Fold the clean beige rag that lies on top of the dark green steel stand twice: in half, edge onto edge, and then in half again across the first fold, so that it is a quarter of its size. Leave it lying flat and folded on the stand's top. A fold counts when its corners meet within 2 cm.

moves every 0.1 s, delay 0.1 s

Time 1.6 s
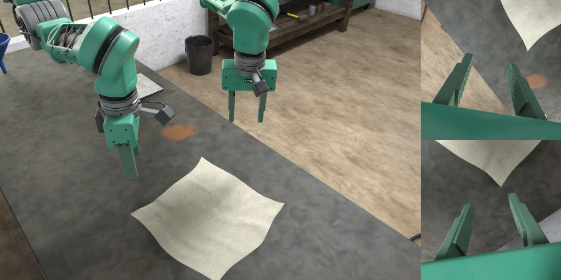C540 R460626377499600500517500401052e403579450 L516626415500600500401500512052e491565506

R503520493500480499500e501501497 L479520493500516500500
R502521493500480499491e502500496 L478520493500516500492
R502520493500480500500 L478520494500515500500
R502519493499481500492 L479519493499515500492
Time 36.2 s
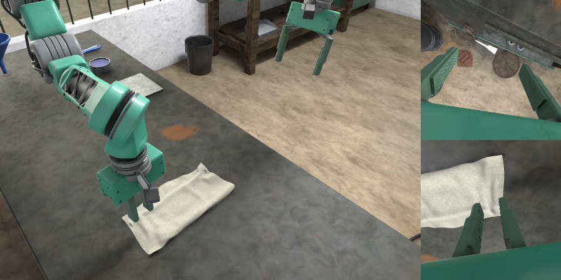C540 R464643362500600500432500426026e410593438 L554610456477594475424499566100e498578529

hold
hold
hold
hold
R499511500500503500500
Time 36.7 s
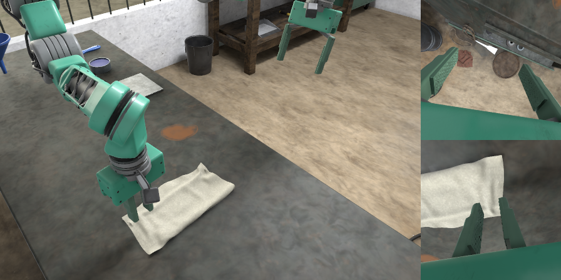C540 R464642362500600500432500426026e410593438 L554610456477594475424499565100e498578529

R499521500500507500500
R498528501501508500500
R499526500501508499500
R499522500500506499500
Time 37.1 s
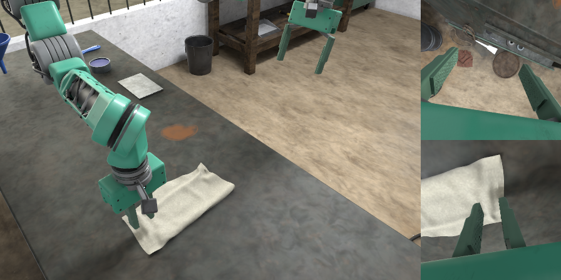C540 R463649362500600501427501432026e410594439 L554610456477594475424499565100e498578529

R500515500500505499500
R500509500
R500504500500501500500
hold
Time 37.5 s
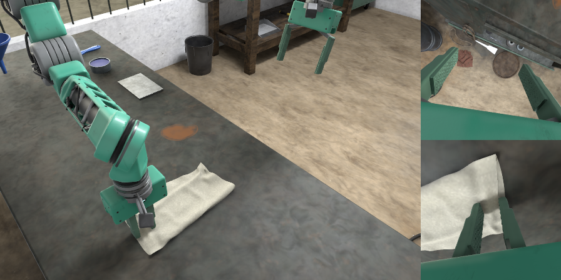C540 R463656361502600501422502437025e409595439 L554610456477594475424499565100e498577529

hold
R499504502500500500494
R499505503501500500490
hold
